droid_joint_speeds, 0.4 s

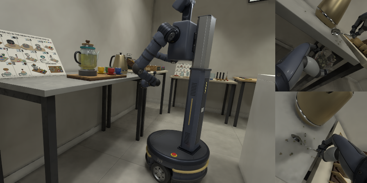R joints 56 26 -58 92 33 -76 19, 627 -103 860, 11 -24 -96, 87 49 -3, 0, tips 14 42 125, 24 53 125, 7 54 125, -10 43 56, -22 42 51. L joints 36 15 -102 87 133 78 11, 482 -57 720, 67 -69 -26, -72 -70 0, 56, tips 15 -11 125, 24 -82 125, 7 -83 126, -10 -43 56, -22 -41 51. Torso joints 649. Base. Camera -559 1161 931, 67 -72 -19, -72 -69 7

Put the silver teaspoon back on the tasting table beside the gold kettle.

[-0.09, 0.13, 0.05, 0.20, 0.05, -0.02, 0.05, 1.00, 0.000, 0.000, 0.000, 0.000, 0.000, 0.000, 0.000, 0.000, 0.000, 0.000, 0.000, 0.000, 0.000, 0.000, 0.000, 0.00, 0.00, 0.00, 0.00, 0.00, 0.00, 0.00, 0.57, 0.000, 0.000, 0.000, 0.000, 0.000, 0.000, 0.000, 0.000, 0.000, 0.000, 0.000, 0.000, 0.000, 0.000, 0.000, 0.000, 0.000, 0.000, 0.000]
